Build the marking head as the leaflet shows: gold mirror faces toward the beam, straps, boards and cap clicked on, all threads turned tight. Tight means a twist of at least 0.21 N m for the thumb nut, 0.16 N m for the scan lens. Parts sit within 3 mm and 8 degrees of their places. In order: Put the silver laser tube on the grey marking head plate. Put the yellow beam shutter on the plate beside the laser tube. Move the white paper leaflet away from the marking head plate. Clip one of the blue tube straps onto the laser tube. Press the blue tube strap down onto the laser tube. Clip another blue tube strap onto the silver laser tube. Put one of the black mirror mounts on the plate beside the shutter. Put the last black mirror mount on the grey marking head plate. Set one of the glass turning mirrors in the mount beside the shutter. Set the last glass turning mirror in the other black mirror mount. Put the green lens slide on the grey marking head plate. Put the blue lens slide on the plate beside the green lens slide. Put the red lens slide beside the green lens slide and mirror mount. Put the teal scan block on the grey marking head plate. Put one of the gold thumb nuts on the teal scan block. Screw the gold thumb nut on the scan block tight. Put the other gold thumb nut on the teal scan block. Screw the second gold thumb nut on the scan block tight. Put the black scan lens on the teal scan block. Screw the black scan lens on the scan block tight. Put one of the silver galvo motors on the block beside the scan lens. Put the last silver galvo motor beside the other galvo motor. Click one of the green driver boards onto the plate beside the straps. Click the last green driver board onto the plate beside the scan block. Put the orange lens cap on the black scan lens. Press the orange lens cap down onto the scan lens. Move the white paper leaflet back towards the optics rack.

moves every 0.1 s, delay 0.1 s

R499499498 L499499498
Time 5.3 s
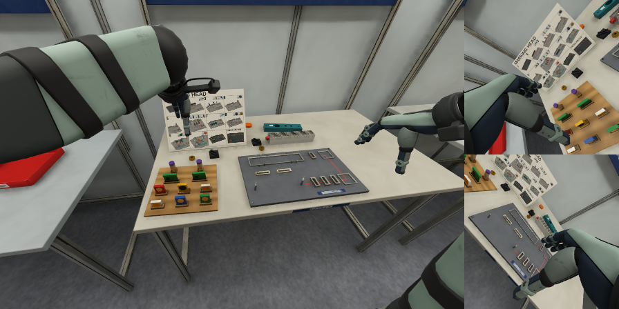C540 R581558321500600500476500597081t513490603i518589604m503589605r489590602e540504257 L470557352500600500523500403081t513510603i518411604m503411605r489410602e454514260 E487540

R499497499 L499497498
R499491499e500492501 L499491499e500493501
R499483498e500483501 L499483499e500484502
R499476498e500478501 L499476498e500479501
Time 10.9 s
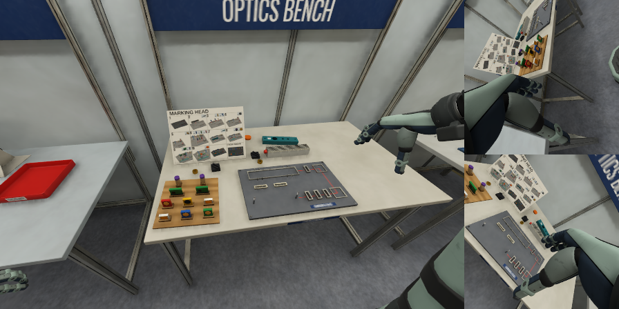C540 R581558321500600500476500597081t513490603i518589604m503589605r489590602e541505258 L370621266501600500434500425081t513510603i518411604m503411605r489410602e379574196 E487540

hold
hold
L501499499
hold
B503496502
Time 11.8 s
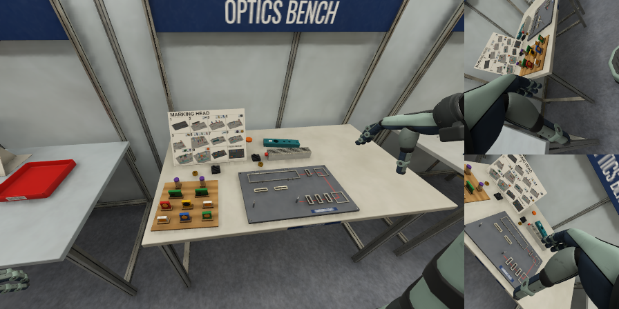C540 R582557321500600500476500597081t513490603i518589604m503589605r489590602e542505258 L371622267501600500434501425081t513510603i518411604m503411605r489410602e379574197 E487540

B537453522
B539451524
B540450525
B539452523
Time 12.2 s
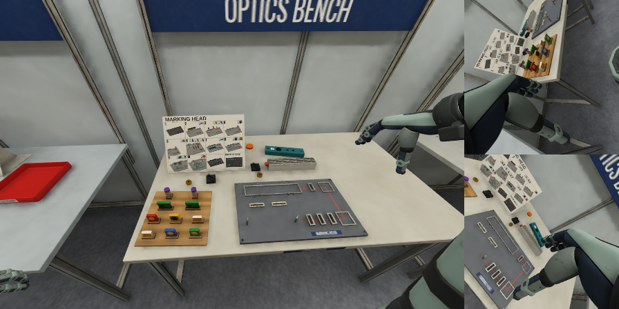C540 R581558321500600500476500597081t513490603i518589604m503589605r489590602e539504255 L370621266500600500434500425081t513510603i518411604m503410605r489410602e376574194 E487540

B536455521
B531461519
B524469515
B516479510
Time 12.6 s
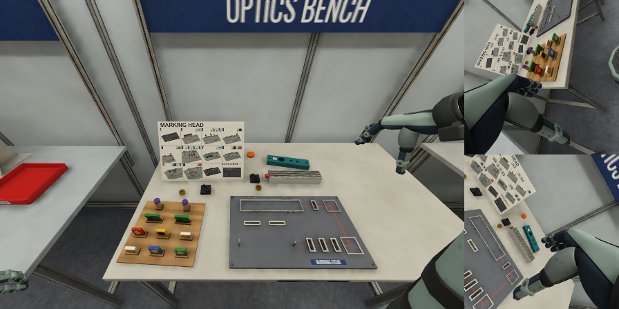C540 R581558320500600499476501597081t513490603i518589604m503589605r489590602e539504255 L370621266500600500434500425081t513510603i518411604m503411605r489410602e377574194 E487540

B508490505
hold
hold
hold
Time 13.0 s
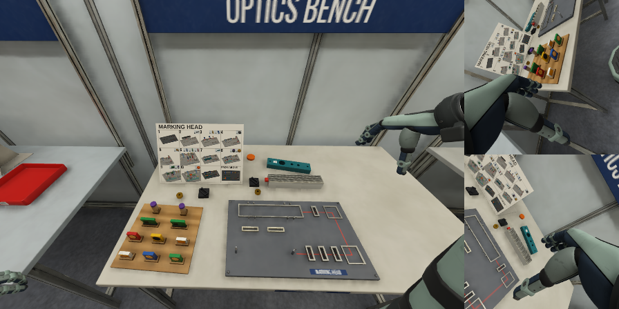C540 R581558320500600500476500597081t513490603i518589604m503589605r489590602e540504257 L370621265500600500434500425081t513510603i518411604m503411605r489410602e379574195 E487540

hold
hold
L503498501
hold
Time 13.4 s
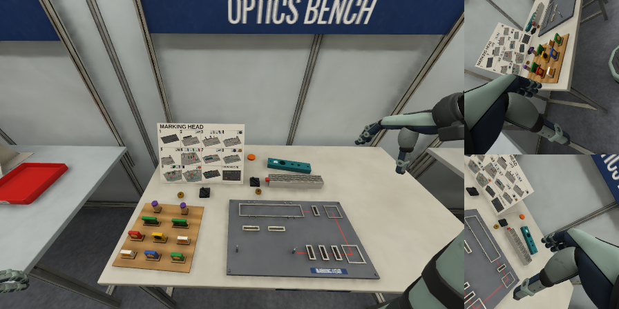C540 R581558321500600500476500597081t513490603i518589604m503589605r489590602e541504258 L370621266500600500434500425081t513510603i518411604m503410605r489410602e379574196 E487540

hold
hold
hold
hold
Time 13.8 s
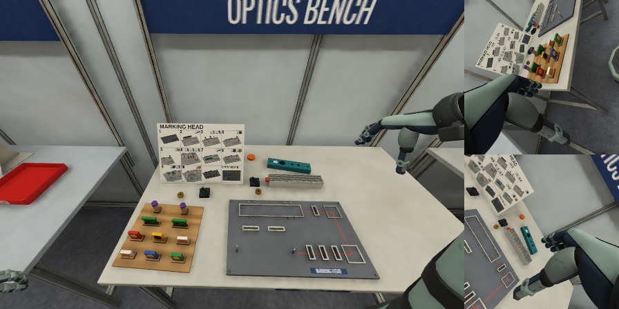C540 R581557321500600500476500597081t513490603i518589604m503589605r489590602e541504258 L370621266501600500434500425081t513510603i518411604m503411605r489410602e379574196 E487540

Rr500497501
Ri501500500m501500500r500480499
Ri502500500r501451484
Rm502500500r502450462
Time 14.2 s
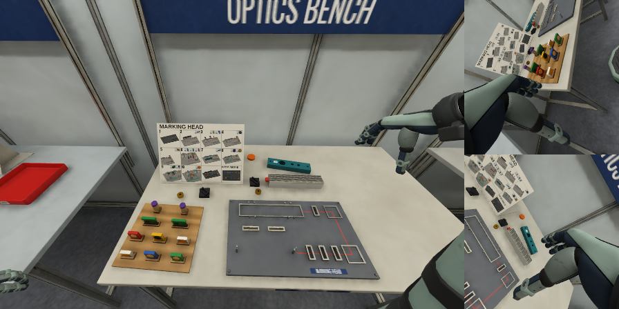C540 R581558321500600500476500597081t513490603i518589604m504589605r489575603e541504258 L370621266500600500434500425081t513510603i518411604m503411605r489410602e379574196 E487540

Rr502469458
hold
Rr500500488
Rr500501495
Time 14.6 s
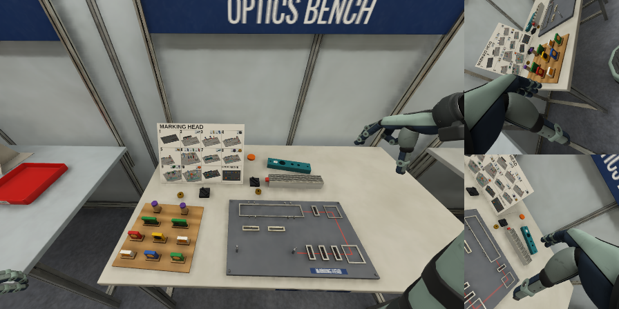C540 R581558321500600500476500597081t513489603i520589604m505589605r491533559e541504258 L370621266500600500434500425081t513510603i518411604m503411605r489410602e379574196 E487540

R502503501t500502501i500495501m500498500
R501511508500501500500t500506501i500492501m500494500
R501521518500502500500t500509501m500491500
R501533529500503500500i500495500m500490500
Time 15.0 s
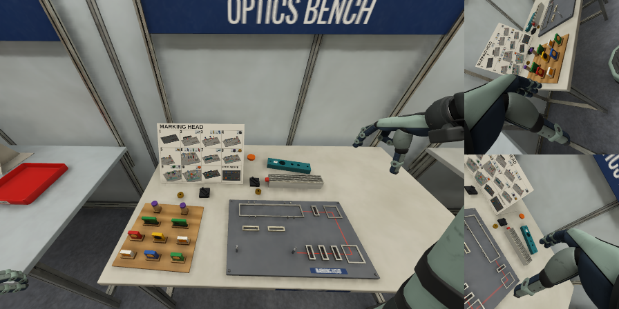C540 R581561323500600500477500597078t513494604i520582605m505585605r491534556e541505260 L370621266500600500434500425081t513510603i518411604m503411605r489410602e379574196 E487540

R501542537500504500500t500505500i500495500m500495500
R500547540500505500500t500502500i500499500m500499500
R500548539501505500500t500512501i500495501m500495500r500500498
R499548539501505500500t500502500i500499500m500498500r500499500
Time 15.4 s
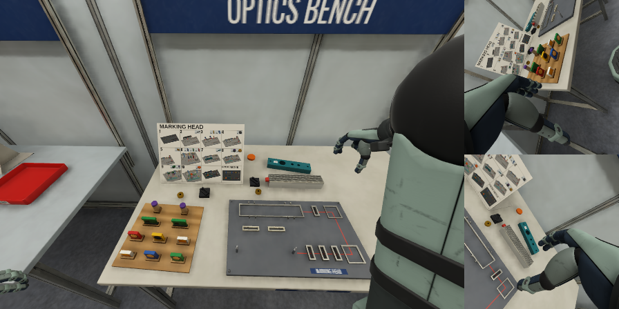C540 R580579339500600499483501599066t513500604i520578605m505579605r491534556e541509274 L370621266500600500434500425081t513510603i518411604m503411605r489410602e379574196 E487540

R498547539501505500500t500508500i500496500m500496500r500500499e501525541
R499546539501505500500t500497499i500501499m500501500r500500501e501528540
R500546539501505500500
R501547540501505500500
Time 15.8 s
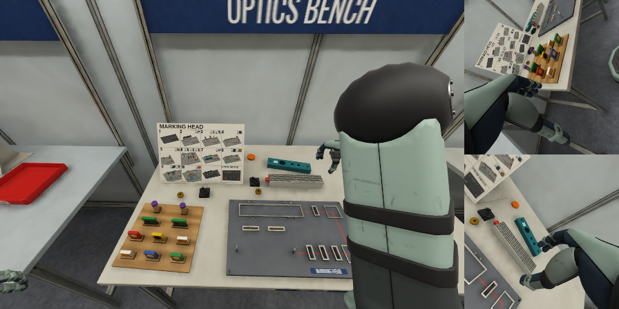C540 R580599356500600499490501600058t513505605i520575605m505576605r491534555e542519291 L370621266500600500434500425081t513510603i518411604m503411605r489410602e379574195 E487540

R501548540500505500500t500498500
R501546540500505500500
R500545539501505500500
R499546539501504500500
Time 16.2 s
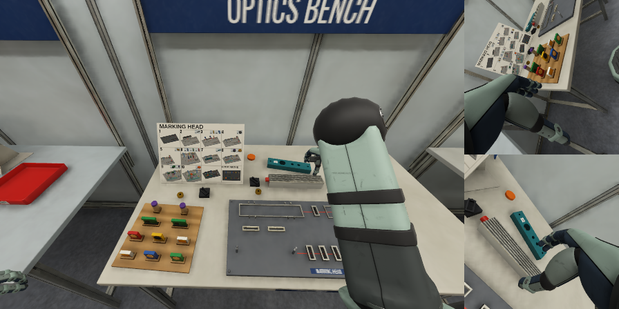C540 R579619373500600499497501600062t513502604i520577605m505577605r491534556e545533305 L370621266500600500434500425081t513510603i518411604m503411605r489410602e379574195 E487540

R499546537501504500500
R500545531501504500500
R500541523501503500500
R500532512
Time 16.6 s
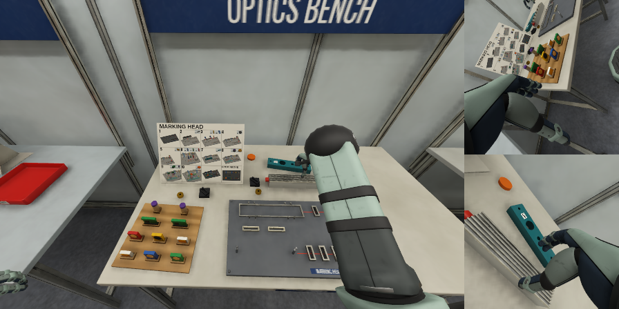C540 R579639387500600499503501600062t513502604i520577605m505577605r491534556e549549314 L370621266500600500434500425081t513510603i518411604m503411605r489410602e379574195 E487540

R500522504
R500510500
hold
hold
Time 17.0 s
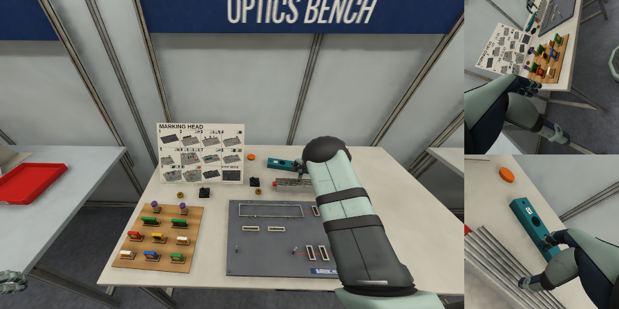C540 R579647389500600499504501600062t513502604i520577605m505577605r491534556e551558317 L370621266500600500434500425081t513510603i518411604m503411605r489410602e379574195 E487540

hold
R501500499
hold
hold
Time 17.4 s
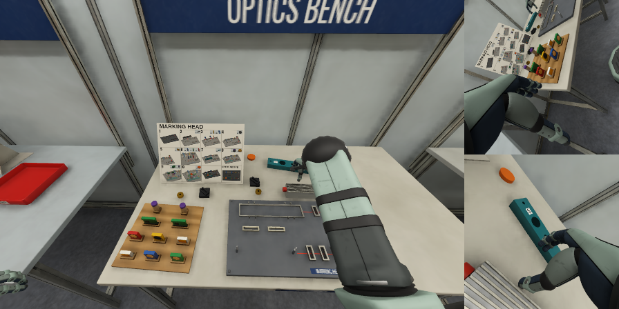C540 R579647389500600500504500600062t513502604i520577605m505577605r491534556e551558317 L370621266500600500434500425081t513510603i518411604m503411605r489410602e379574195 E487540

R505495495
R512490489
R520490484501501500500e503492498
R525495479500502500500
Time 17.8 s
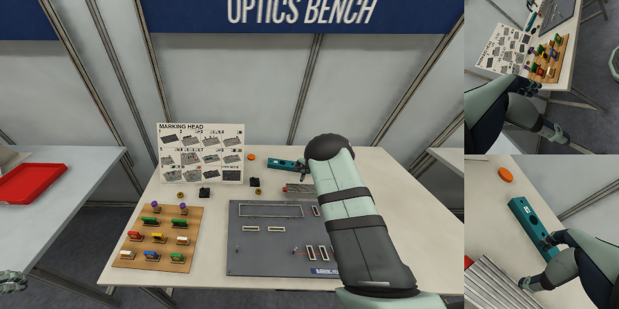C540 R582644386500600500504500600062t513502604i520577605m505577605r491534556e552556316 L370621266500600500434500425081t513510603i518411604m503411605r489410602e379574195 E487540

R528499476
R530502475500501500500
R525506479
R517510486500501500500
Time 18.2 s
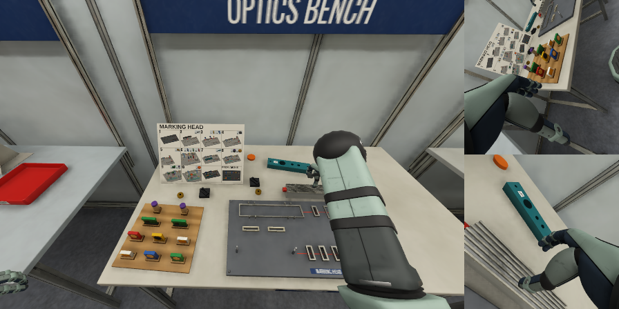C540 R593644377500600500506500600062t513502604i520577605m505577605r491534556e556554316 L370621266500600500434500425081t513510603i518411604m503411605r489410602e379574195 E487540

R509509492
hold
R501500498
hold
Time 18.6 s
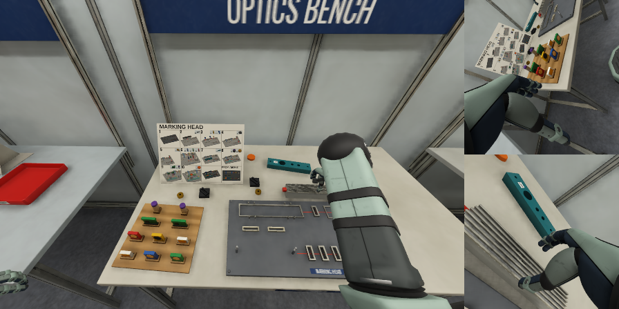C540 R596647374500600500507500600062t513502604i520577605m505577605r491534556e558555316 L370621266500600500434500425081t513510603i518411604m503410605r489410602e379574195 E487540

hold
hold
R501510498500499501500
R502520497500498501500
R502523497500498500500
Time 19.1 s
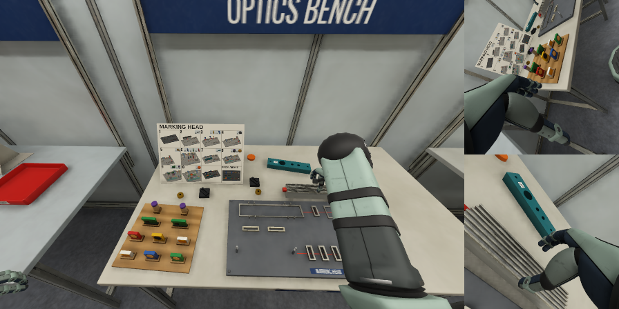C540 R596649374500600500506500600062t513502604i520577605m505577605r491534556e559556316 L370621266500600500434500425081t513510603i518411604m503411605r489410602e379574195 E487540

R502520498
R501512498
hold
R500500499
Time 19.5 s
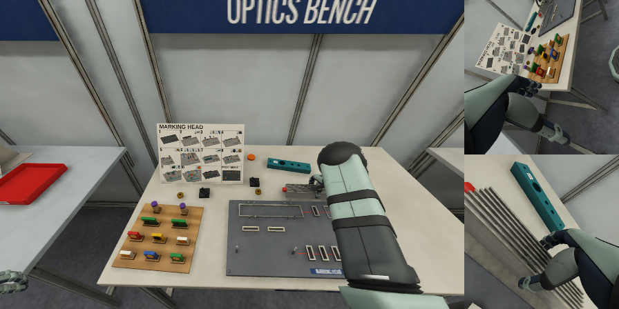C540 R596657373500600500504500600062t513502604i520577605m505577605r491534556e561562317 L370621266500600500434500425081t513510603i518411604m503411605r489410602e379574195 E487540

hold
Rt500503500i500497500m500498500
Rt500506500i500494500m500495500
Ri500493500m500495500
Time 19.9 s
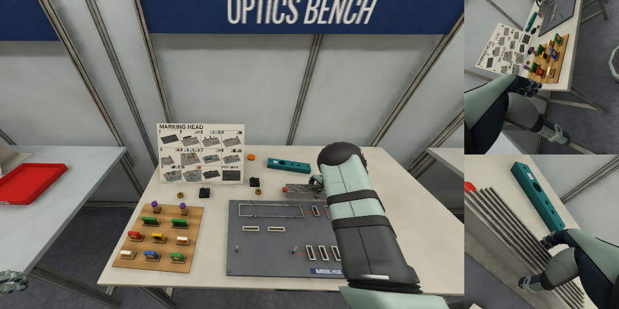C540 R596657373500600500504500600059t513504604i520575605m505576605r491534556e561562318 L370621266500600500434500425081t513510603i518411604m503411605r489410602e379574195 E487540

Rt500505500i500494500m500495500
Rt500505500i500494500m500495500
Rt500505500i500495500m500495500
Rt500499500i500495500m500495500
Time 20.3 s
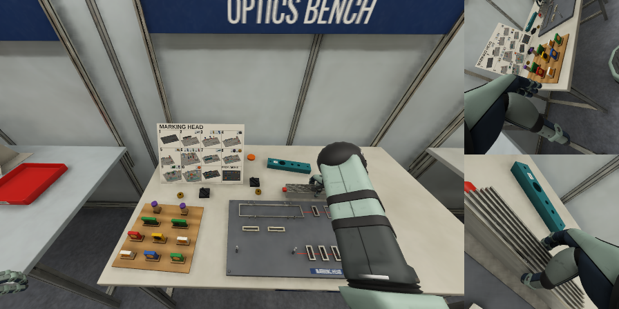C540 R596657373500600500504500600047t513509604i520567605m505569605r491534556e561562318 L370621266500600500434500425081t513510603i518411604m503411605r489410602e379574195 E487540

Rt500499500i500500501m500495500
Rt500507500i500498500m500498499
Rt501522497i500492499m500493498r500500498
Rt503534492i499485497m500487496
Rt503536489i499483496m499484495r500500497
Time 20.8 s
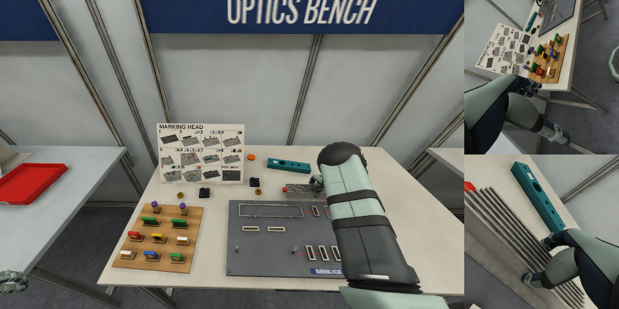C540 R596657373500600500504500600044t513510605i520566605m505566605r491534555e561562317 L370621266500600500434500425081t513510603i518411604m503411605r489410602e379574195 E487540

Rt503536489i498481496m499482495
Rr500500498
Ri498481496r500500498
Rr500500498
R501498500
R500493500r500500498
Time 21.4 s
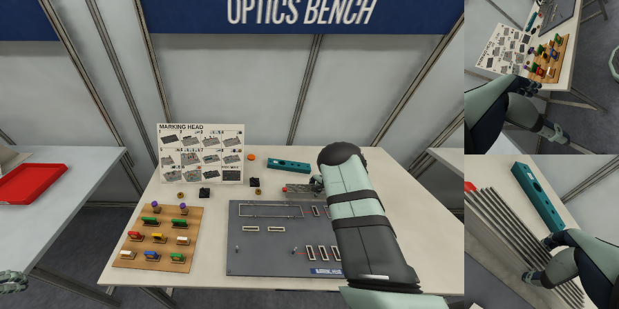C540 R596657373500600500504500600042t513511605i520565605m505566605r491534551e561562318 L370621266500600500434500425081t513510603i518411604m503411605r489410602e379574195 E487540

R500486500
R500478500
R500474499t503536488m500482494r500501498
R500478497
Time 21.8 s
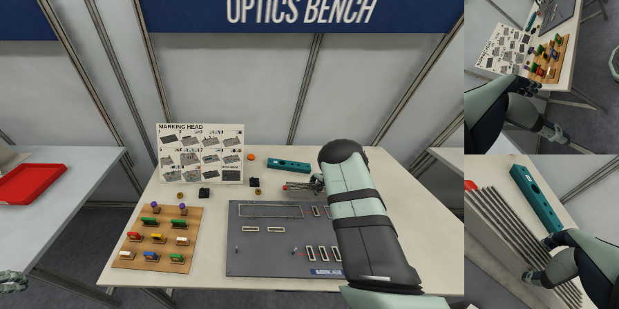C540 R596654373500600499504501600042t513511605i520566605m505566606r491534549e560559316 L370621265500600500434500425081t513510603i518411604m503411605r489410602e379574194 E487540

R500487498
R500493499
Rr500501499
R499495499500499500500
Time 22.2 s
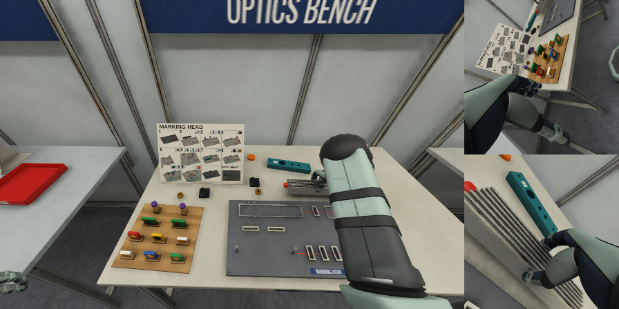C540 R596649373500600500504500600042t513512605i520566605m506566605r491535547e560556316 L370621265500600500434500425081t513510603i518411604m503411605r489410602e379574194 E487540

R496487497501494500500
R492480494501487500500
R487481491500477500500
R482487489500470500500
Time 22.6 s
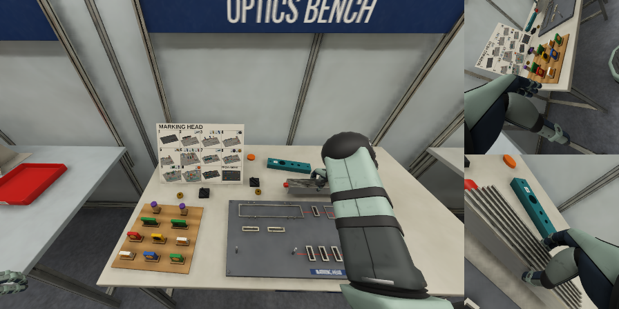C540 R594646372500600500495500600042t513512605i520566605m506566606r491536547e560554315 L370621265500600500434500425081t513510603i518411604m503411605r489410602e379574194 E487540

R480492490500465500500e512510501
R479495490500463500500
R478497488499462500500e519512500
R478497487500461500500e525504495
